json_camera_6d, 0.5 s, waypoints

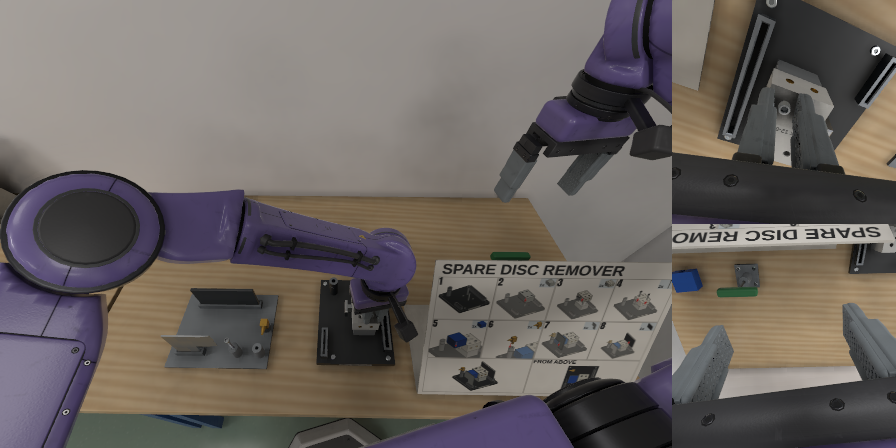R 297 -55 412, 0 65 76, -99 11 -9, 94. L 75 187 580, 0 65 76, -98 14 -13, 18. Base. Camera 659, 0 -65 -76
{"right": {"position": [0.297, -0.055, 0.412], "rotation": [0.143, 0.753, -0.643, -0.990, 0.108, -0.093], "gripper": 0.094}, "left": {"position": [0.075, 0.187, 0.580], "rotation": [0.189, 0.745, -0.640, -0.982, 0.142, -0.126], "gripper": 0.018}, "base": [0.000, 0.000, 0.000]}

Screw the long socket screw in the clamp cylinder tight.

{"right": {"position": [0.297, -0.055, 0.412], "rotation": [0.143, 0.753, -0.643, -0.990, 0.108, -0.094], "gripper": 0.094}, "left": {"position": [0.075, 0.187, 0.580], "rotation": [0.252, 0.734, -0.631, -0.968, 0.189, -0.166], "gripper": 0.010}, "base": [0.000, 0.000, 0.000]}
